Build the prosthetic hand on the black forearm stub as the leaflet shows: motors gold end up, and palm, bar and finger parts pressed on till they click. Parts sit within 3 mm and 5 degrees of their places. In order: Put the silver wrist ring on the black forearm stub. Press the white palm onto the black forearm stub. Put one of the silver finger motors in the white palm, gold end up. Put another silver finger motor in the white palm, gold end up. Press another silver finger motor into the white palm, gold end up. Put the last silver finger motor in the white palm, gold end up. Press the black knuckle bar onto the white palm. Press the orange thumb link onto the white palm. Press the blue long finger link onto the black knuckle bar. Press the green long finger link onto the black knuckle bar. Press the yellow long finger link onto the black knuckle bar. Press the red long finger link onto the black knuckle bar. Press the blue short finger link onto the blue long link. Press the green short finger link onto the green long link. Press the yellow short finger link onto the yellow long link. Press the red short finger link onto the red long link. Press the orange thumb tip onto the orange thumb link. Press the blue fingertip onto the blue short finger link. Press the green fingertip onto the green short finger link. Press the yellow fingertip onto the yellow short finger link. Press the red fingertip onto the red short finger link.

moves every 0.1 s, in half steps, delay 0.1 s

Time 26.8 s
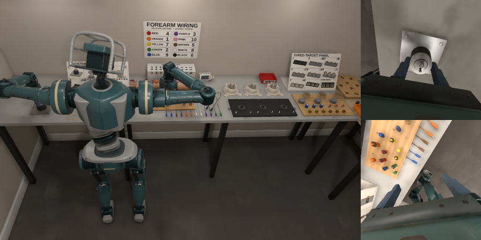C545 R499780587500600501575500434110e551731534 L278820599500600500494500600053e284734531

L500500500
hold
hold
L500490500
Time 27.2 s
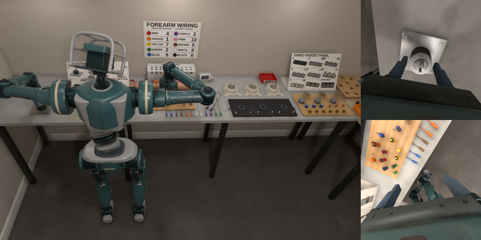C545 R499780587500600501575500434110e551731534 L278820599500600500494500600067e284734531

L499478499
L497464500
L499452501
L500448500
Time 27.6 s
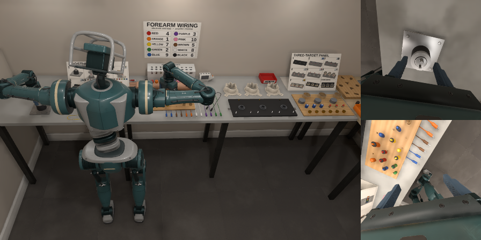C545 R499780587500600501575500434110e551731534 L277814599500600501494499600067e283734529

L499448501
L500456500
L500468500
L500484500
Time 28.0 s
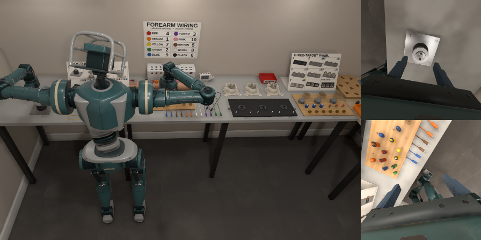C545 R499780587500600501575500434110e551731534 L278804599500600501494499600067e283732526

L500494500
hold
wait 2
L503486500500500500486
L507470501
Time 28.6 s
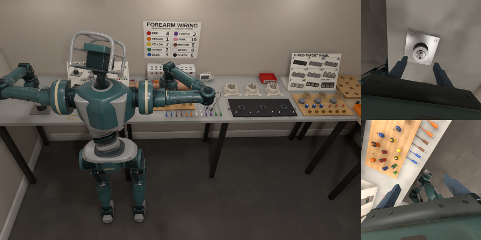C545 R499780587500600501575500434110e551731534 L277803599500600500494500600067e283732526

L513450501
L521440502
L534438503500494500500
L545444503497488500500
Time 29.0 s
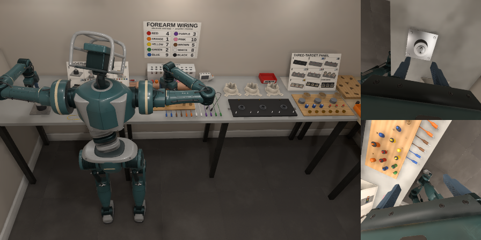C545 R499780587500600501575500434110e551731534 L280793600500600501494499600053e283731524

L557456503497480500500
L566464505500474500500
L572470505500472500500
L578472505499472499500
